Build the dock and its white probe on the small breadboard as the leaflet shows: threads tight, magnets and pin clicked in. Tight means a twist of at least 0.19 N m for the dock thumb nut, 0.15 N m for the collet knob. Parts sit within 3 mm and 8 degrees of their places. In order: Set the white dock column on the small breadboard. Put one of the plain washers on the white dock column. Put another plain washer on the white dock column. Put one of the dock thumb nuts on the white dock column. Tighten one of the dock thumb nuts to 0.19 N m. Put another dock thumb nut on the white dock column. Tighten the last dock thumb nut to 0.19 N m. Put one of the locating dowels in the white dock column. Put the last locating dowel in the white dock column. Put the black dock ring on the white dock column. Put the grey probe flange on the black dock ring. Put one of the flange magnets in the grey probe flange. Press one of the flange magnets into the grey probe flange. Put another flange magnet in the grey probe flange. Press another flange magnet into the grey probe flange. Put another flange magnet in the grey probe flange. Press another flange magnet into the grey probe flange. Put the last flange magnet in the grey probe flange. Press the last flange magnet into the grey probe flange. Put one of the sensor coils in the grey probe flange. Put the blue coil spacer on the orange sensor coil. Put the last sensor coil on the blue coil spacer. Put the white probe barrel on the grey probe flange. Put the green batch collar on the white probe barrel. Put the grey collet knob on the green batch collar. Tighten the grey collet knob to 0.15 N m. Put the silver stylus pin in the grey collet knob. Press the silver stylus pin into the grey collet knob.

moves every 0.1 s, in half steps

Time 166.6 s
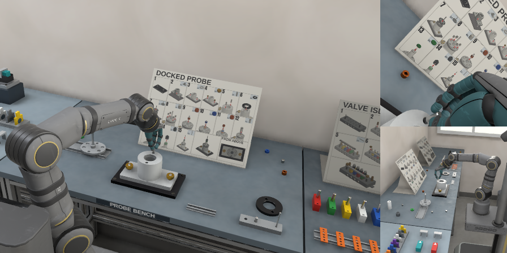C529 R486657492502600501542498591002t513533604i520549605m505546605e430608404

R498520501
R498522501
R501516502
hold
hold
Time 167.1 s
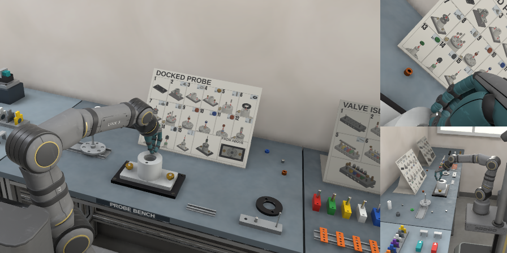C529 R486661492502600501542498591002t513533604i520549605m505546605e430608404

hold
hold
Rt500499500i500501500m500501500
Rt500496500i500503500m500505500
Rt500492500i500505500m500508500
Rt500491500i500505500m500508500
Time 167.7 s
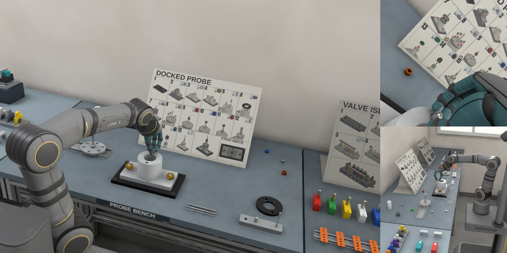C529 R486661492502600501542498591009t513529604i520552605m505550605e431608404

Ri500504500
hold
Rt500499500
Rm500501500
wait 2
R501486502
R501470502
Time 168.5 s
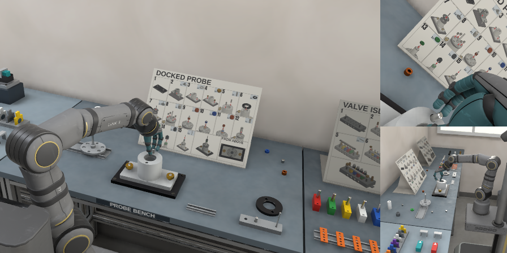C529 R486661492502600501542498591020t513523604i520556605m505556605e431608404

R503458501
R502458499
R502468499
hold
hold
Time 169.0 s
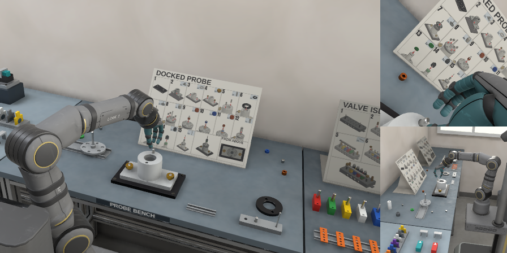C529 R486654492502600501542498591020t513523604i520556605m505556605e430608404

R501498502
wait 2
R501498502
R501488502e498490501
R501476502e498476501
R503460501e498460501
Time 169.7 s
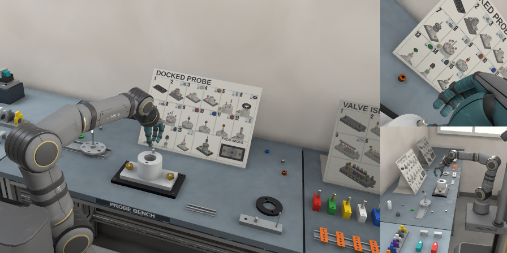C529 R485652492502600501542498591020t513523604i520556605m505556605e430607404

R503446501e498450501
R503432501e500444500
R501432502e500442500
R500434500e500442500
R500442500e500442500
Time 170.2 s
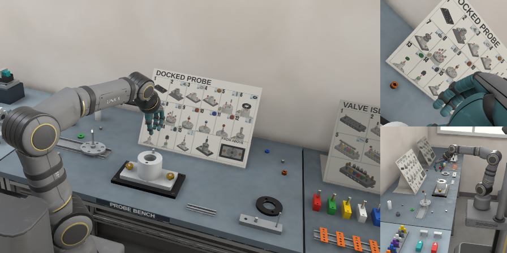C529 R486640492502600501542498591020t513523604i520556605m505556605e430596404

R500442500e500442500
R503442501e500442500
R503442501e500442500
R503442501e500442500
R501442502e500442500
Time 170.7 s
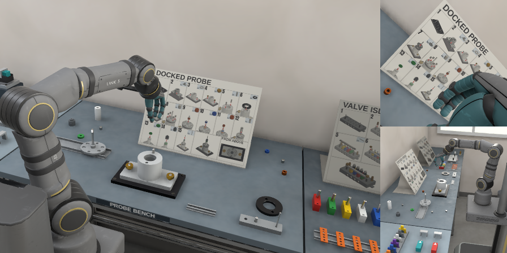C529 R486629492502600501542498591020t513523604i520556605m505556605e430585404

R501442502e500442500
R501444502e500442500
R501446502e500442500
R501446502e500442500
R501444502e500442500
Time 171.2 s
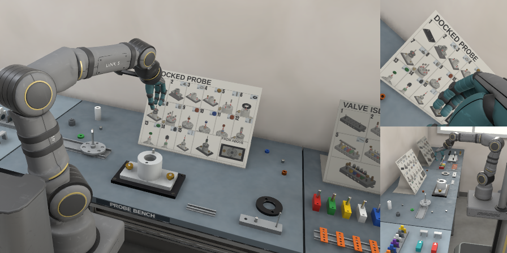C529 R486618492502600501542498591020t513523604i520556605m505556605e430574404

R502446499e500442500
R502454499e499442498
R502468499e499458498
hold
hold
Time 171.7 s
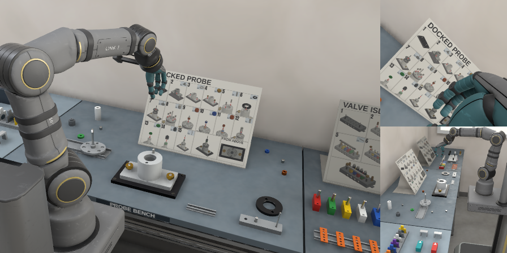C529 R486610492502600501542498591020t513523604i520556605m505556605e430564404

hold
hold
R520510491t500499500i500501500m500501500
R541526478
R570546461
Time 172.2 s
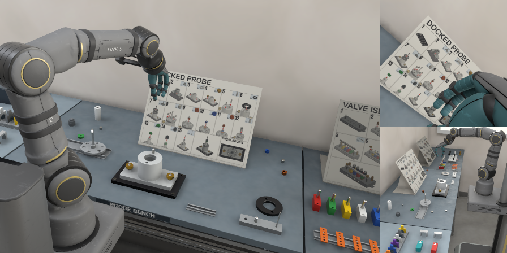C529 R489612490502600501542498591021t513522604i520556605m505557605e430564404

R592562447
R608572436
R616580429498500501500
R622582426
R623584425
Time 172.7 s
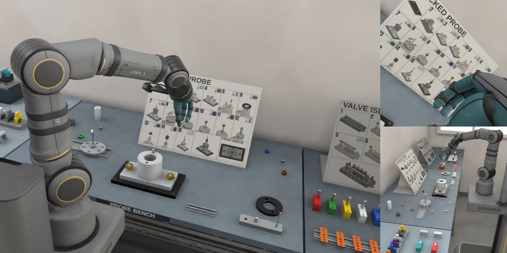C529 R507624479501600501542499591022t513522604i520557605m505557605e438563406

R625584424
R625584424
R625584424
R623584425
R623584425500502500500
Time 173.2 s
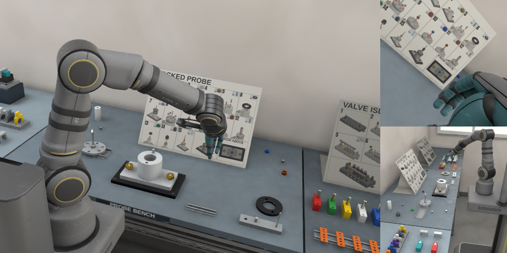C529 R533642463501600501542499591022t513522604i520557605m505557605e454564414

R623584425
R623584425e620550518
R623586425498500501500
R616584429
R606582435
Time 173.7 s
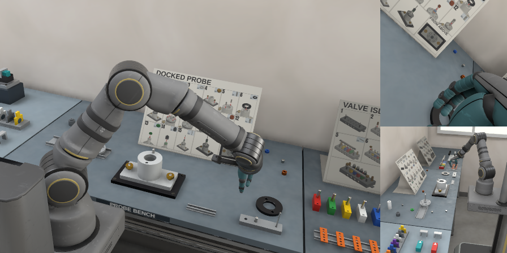C529 R556659448500600500542500591022t513522604i520557605m505557605e477574418

R582574450
R558564465
R534544482
hold
hold
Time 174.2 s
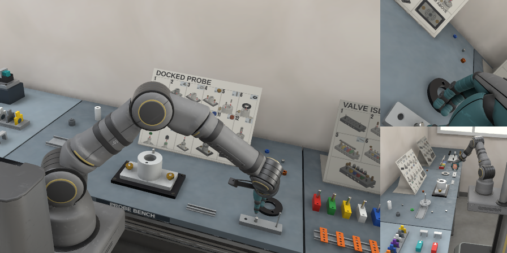C529 R566669442500600500542500591022t513522604i520557605m505557605e489584417

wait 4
R498498501
hold
R498498501
hold
hold
R501516502
R503532501
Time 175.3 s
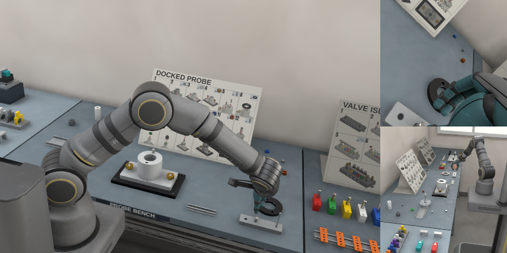C529 R566669442500600500542500591022t513522604i520557605m505557605e489584417

R503548501
R503554501
R503548501
R500540500
R501524502
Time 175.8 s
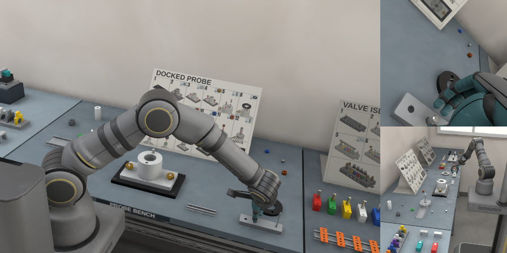C529 R566678442500600500542500591022t513522604i520557605m505557605e493588417

hold
hold
hold
hold
Rt500505500i500495500m500496500
R500498500
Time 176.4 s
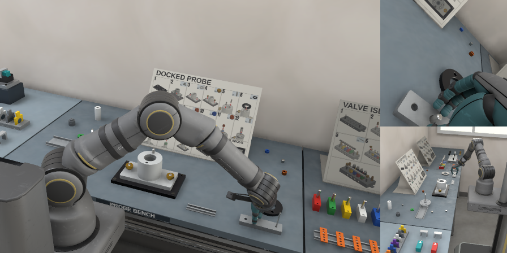C529 R566680442500600500542500591020t513523604i520556606m505556605e493589417

Rt500505500i500494500m500496500
Rt500504500i500494500m500495500
R500500500t500504500
Rt500504500m500495500
Rt500503499i499497499m500499499
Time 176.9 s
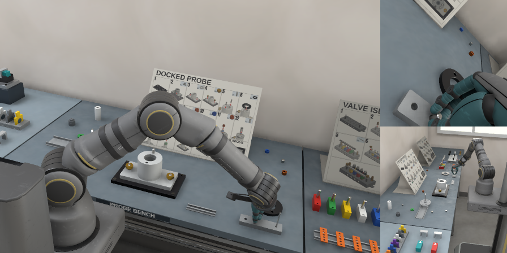C529 R567680442500600500542500591006t513530605i520548606m505549605e493589417

Rt500501500i500499500m500498500
Rt500502499i499499499
Rt501506498i499497499m500497499
Rt501510497i499495498m500496498
hold
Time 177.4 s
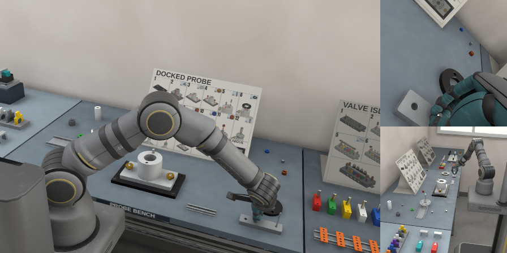C529 R567680442500600500542500591000t513534603i520546605m505547604e493589417

Ri499495498
hold
Rt500506498i499496499
Rt500505498
Rt500504498i499497499m500498499
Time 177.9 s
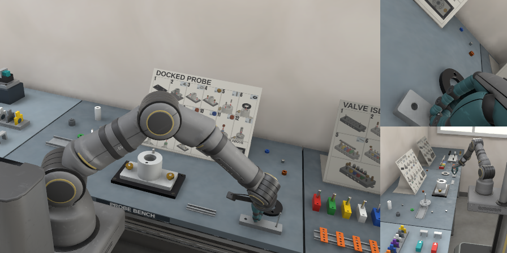C529 R567680442500600500542500591000t513534603i520545605m505547604e493589417

Rt500503499
Rt500503499i500498499
R500486500
R500462500t501505498i499497499
R480440509500494500500
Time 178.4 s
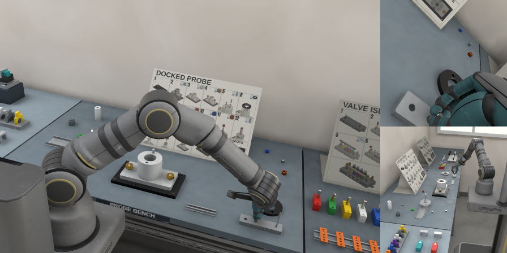C529 R567679442500600500542500591000t513534603i520545605m505547604e493588417

R447426524500482500500
R408430540500468500500t501506498i499496499m500497499
R376440552500456500500t501507498
R354450562500448500500
R345458567499444503500
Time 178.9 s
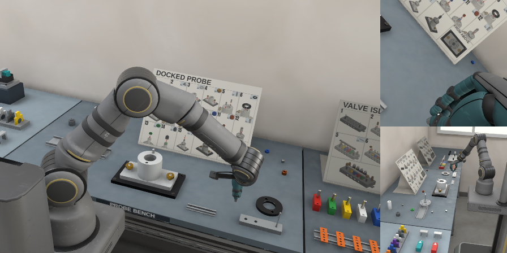C529 R547665450501600500520500598000t513534603i520545605m505547605e481577417

R341460567499444503500t500505499
R341464567499442503500t500503499i500498499m500498499
R339464568498442501500t500501499m500499499
R339464568500442500500t500501500i500499500m500499500
R339462568499442503500t500501500
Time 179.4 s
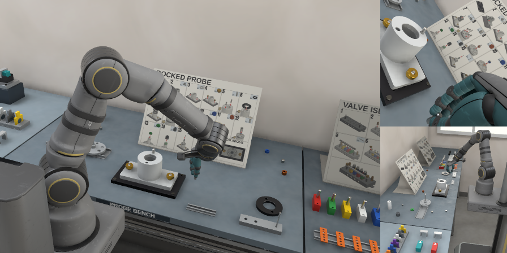C529 R517658464501600500483500599001t513533604i520545605m505547605e465568417

R341462567499442503500t500502500
R344466565499444503500
R348472563499446503500t500501499m500500499
R366486555501452502500
R396508544501462502500t501500500
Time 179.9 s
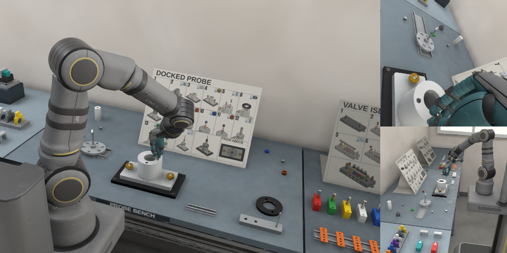C529 R488652476501600500449500586001t513533604i520545606m505547605e451564415

R434518529500476500500i500500499
R466518516t501503499i499499499m500498500
hold
R496504502501498502500t500504499
Ri500498499
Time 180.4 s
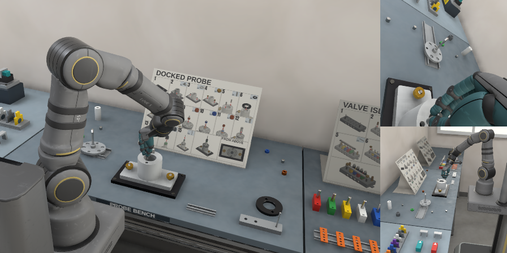C529 R482655478501600500443501582001t513533604i520545605m505547605e451564416

Rt500504499
hold
R503504501t500502499i500499500
R504512498500500504500
R504520498501500506500t499501500m500499499
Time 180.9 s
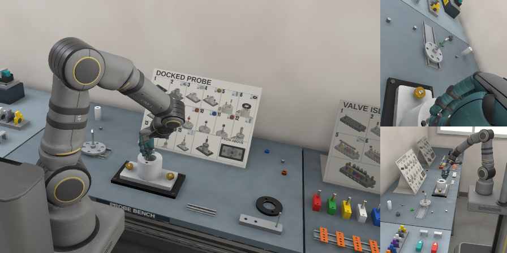C529 R482656478499600500443499582000t513533604i520545605m505547605e451564416

R504522498
R503522501
R501522502t500501500i499500500
R501518502
R500512500
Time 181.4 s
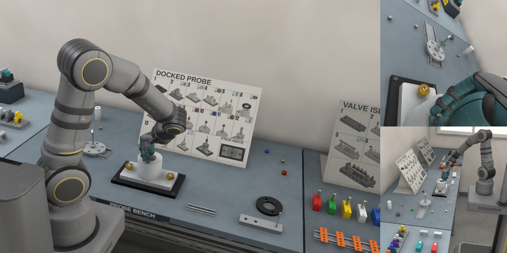C529 R482660478497600501443498582001t513532604i520545605m506547605e455565418

Rt500500499m500500501
hold
hold
Rt500502500m500499499
Rt501503500i500498500m500498499
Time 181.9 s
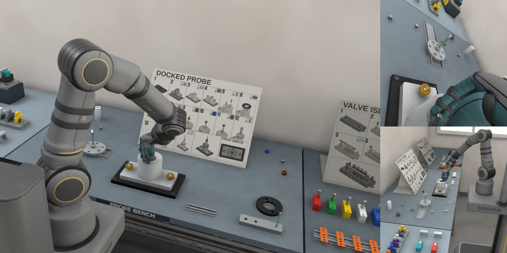C529 R482661478497600501443498582002t513532604i520545605m505547605e455565418

Rt501505499i500498499
Rt500504499
R503500501t500503499
hold
Rt500501499i500499500
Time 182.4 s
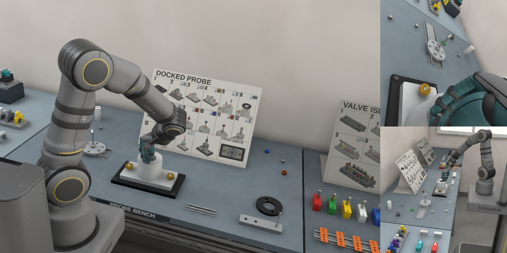C529 R482661478497600501443498582000t513533604i520545605m506547605e455565418

Rt500501500
R500500500m500499500
hold
Rt500501500
hold
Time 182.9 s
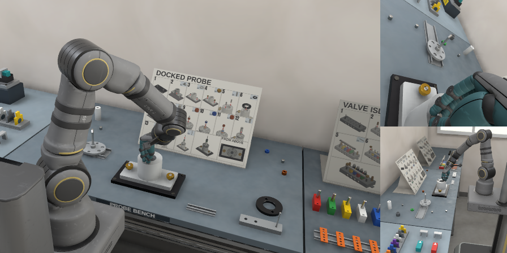C529 R482661478497600501443498582001t513532604i520545605m506548606e455565418

Ri500499500m500499500
Rt500499500i500501500m500501500
Ri500502500m500502500
Rt500498500i500503500m500503500
Rt500497500i500503500m500503500
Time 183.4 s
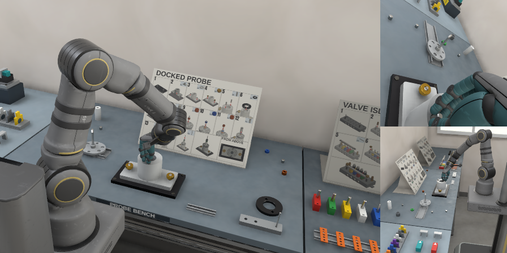C529 R482661478497600501443498582004t512531604i520547605m506549606e455565418

Rt500494500i500507500m500505500
Rt500493500i500508500m500506500
hold
hold
hold
Rm500500499
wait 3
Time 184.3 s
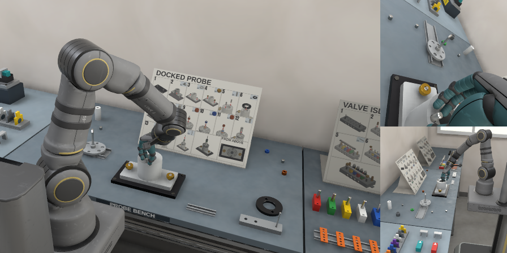C529 R482661478497600501443498582019t512524604i520555605m506556605e455565418

R501486502
R501472502
R500470500
hold
hold
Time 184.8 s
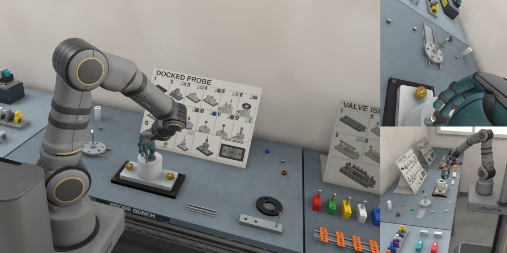C529 R482657478498600501443498582020t512524604i520555605m506556605e453564417

hold
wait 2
Rt500496501i500505501m500502501
Rt500486502i499516502m500510502
Rt500475501i498526501m499522502
Rt500471498i498526498m498525501
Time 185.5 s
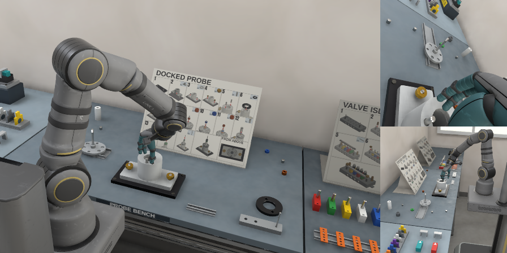C529 R482657478497600501443498582045t512511607i520571608m505566607e453564417

Rt501479497i498518497m498523499
Rm499514498
hold
hold
R521488498500506500500
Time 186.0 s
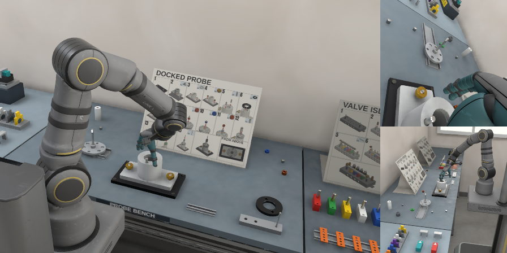C529 R482657478497600501443498582081t513490603i518589604m504589605e453564417

R545478494500516500500t500499500
R586482491500530500500
R621496485497542499500
R648514480497552499500
R664524476497558499500
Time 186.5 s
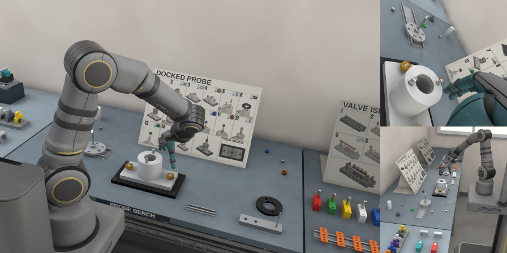C529 R501655475497600500463499593081t513489603i518589604m504589605e458566418

R670530475499560498500
R673532476499562498500
R673534476498562496500
R673534476498562496500
R673534476500562496500
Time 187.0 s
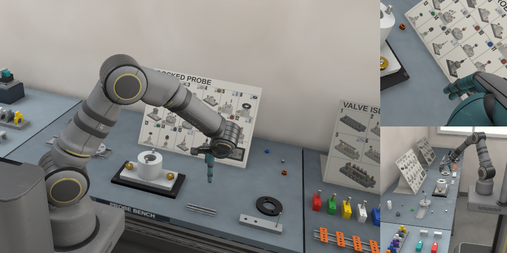C529 R531661471498600500499500600081t513489603i518589604m504589605e473572422

R673534476500562496500
R673532476500562496500
R671532477499562498500
R666534475499560498500
R656536478501556497500
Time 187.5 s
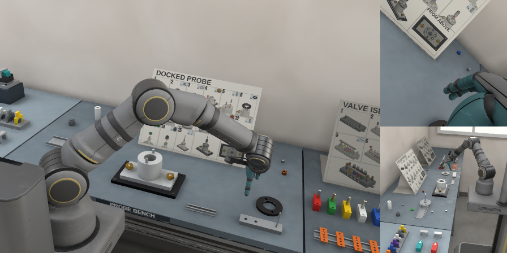C529 R567668465498600500542501591081t513489603i518589604m504589605e489586426

R625542483500544496500
R592542490500532496500
R552532495500520496500
hold
R509506500
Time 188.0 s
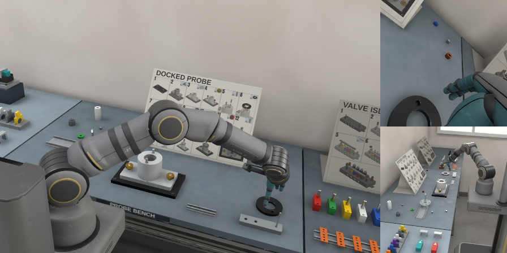C529 R582674463500600500558500582081t513489603i518589604m504590605e497599428

hold
R501500502500500500500
hold
hold
hold
R498502501500516500500
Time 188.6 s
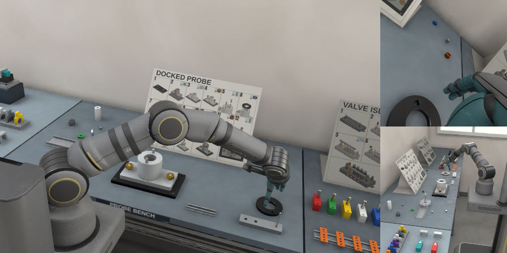C529 R582675463500600500558500581081t513489603i518589604m504590605e497599428

R498504501500534500500
R498508501500556500500
R498510501500570500500
R497512504500578500500
R497512504499582498500
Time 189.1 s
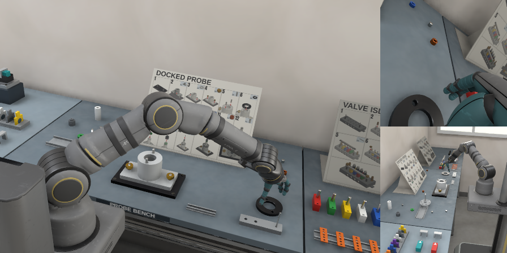C529 R582676463499600500582501558081t513489603i518589604m504590605e493595433

R499512503499582498500
R499510503499582498500
R499510503499582498500
R499512503499582498500
R500516504499578498500
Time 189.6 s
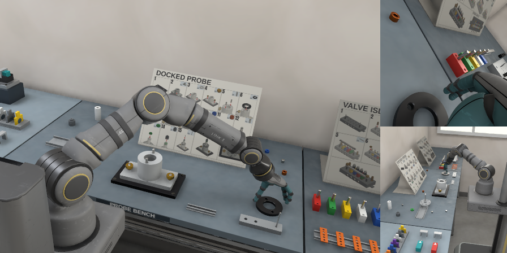C529 R581679463499600501600501506081t513489603i518589604m504590605e484601451

R500522504498570496500
R499528503497550499500
R499532503
R498526501
R500516500499504498500
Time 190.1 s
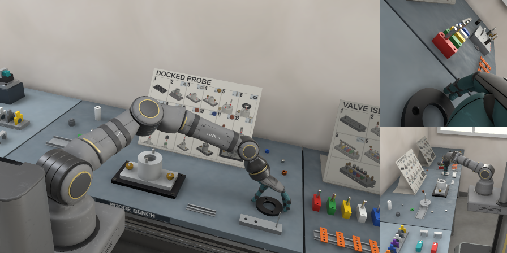C529 R581683463500600500597500475081t513489603i518589604m504590605e481613459

hold
hold
hold
Rt500504501i500494501m500497500
Rt500506501i500492501m500495500
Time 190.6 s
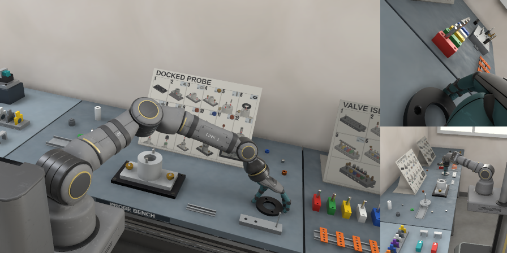C529 R581685463501600500596499474081t513490603i518587605m504589605e481614460

Rt500506501i500493501
Rt500501500i500499500m500494500
Ri500500501m500494501
Rt500502502i500496501m500499501
Rt499510503i500490502m500498501
Rt500518504i499485502m500495501
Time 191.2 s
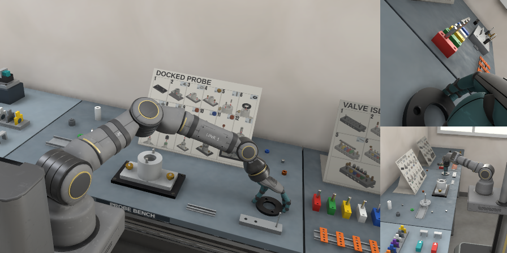C529 R582684463501600499596499474081t513491603i518584605m504586605e481614460

Rt500523504i499483502m500492501
hold
Rm500493500
hold
hold
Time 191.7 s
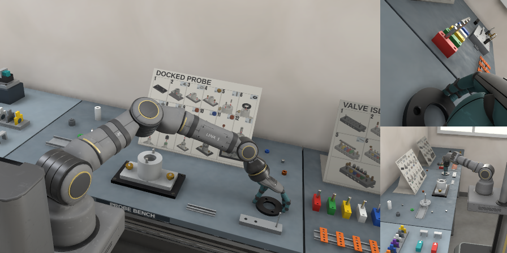C529 R581684463501600500596499474079t513493604i518584605m504584605e481614460

hold
R498490501
R498474501
R500460500
R500452500
R500466500t501516501i500488500m500495500
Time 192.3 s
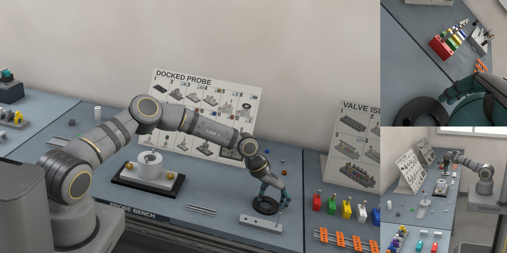C529 R581681463500600500596500474056t513507607i517572607m504579605e480612459

Rt500509499m500496500
R500492500t500483497i500513498m500503500
Rt499483498i500512499m500501500
Rt500484498i500512499m500504500
hold
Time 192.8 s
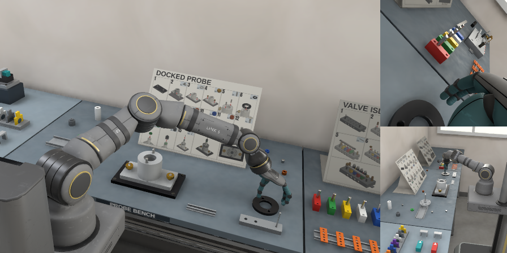C529 R581678463500600500596500474065t513501605i518578606m504578605e480610459

Rt500493499i500508500m500507500
Rt500491499i500509499m500510500
Ri500507499
Rt500496499
hold
